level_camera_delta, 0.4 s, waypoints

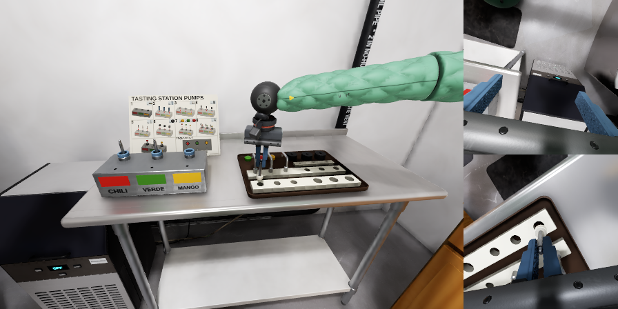R 98 301 522, 0 100 0, -98 0 21, 8. L -554 142 278, 0 100 0, -99 0 -10, 110. Base. Head -6 27. Camera 1343, 0 46 89, 100 0 0

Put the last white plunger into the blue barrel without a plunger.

R371430535500500500492 L499501501500500500500 B500500500 E501500
